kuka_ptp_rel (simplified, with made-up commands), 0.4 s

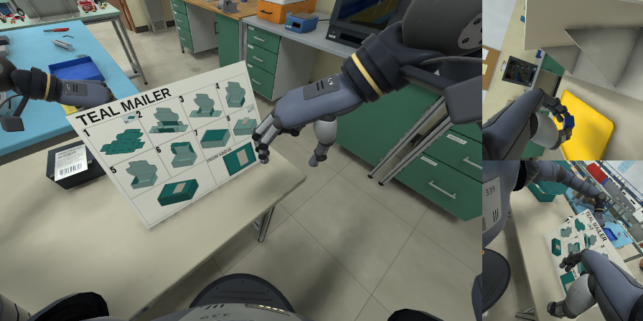R joints 88 43 -50 128 110 -84 8, 331 -70 240, 0 0 -100, 14 99 0, 66, tips 15 6 125, 23 87 125, 7 87 125, -10 40 66, -21 39 59. L joints 71 79 -59 96 114 -63 -69, 539 380 148, 41 3 -91, -25 96 -9, 15, tips 14 -31 124, 24 -59 126, 6 -61 125, -10 -43 56, -22 -42 50. Torso joints 568. Base. Head 2 50. Camera 127 3 474, 64 3 -77, 4 -100 0

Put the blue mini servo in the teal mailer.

R: PTP_REL {A1 -0.03, A2 -0.10, A3 -0.07, A4 -0.06, A5 -0.12, A6 0.04, A7 0.00}
L: PTP_REL {A1 -0.05, A2 0.12, A3 -0.03, A4 0.13, A5 -0.33, A6 0.27, A7 0.51}
L: GRIP(0.1)
SET_base({forward 0.0, left 0.0, turn_left 12.89})
